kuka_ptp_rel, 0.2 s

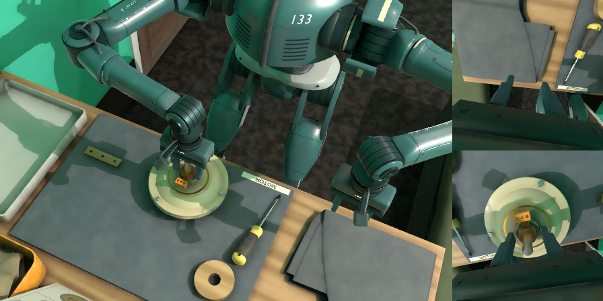R joints 84 28 -87 106 -95 92 -102, 413 -68 110, 0 -1 -100, 0 -100 1, 48. L joints 117 67 -111 115 -79 89 -140, 401 303 187, 1 0 -100, -10 -99 0, 50. Torso joints 334. Base. Camera 938 228 1104, -51 -20 -83, -42 91 4

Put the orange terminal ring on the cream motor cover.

R: PTP_REL {A1 0.69, A2 0.00, A3 0.58, A4 0.11, A5 0.84, A6 0.70, A7 0.09}
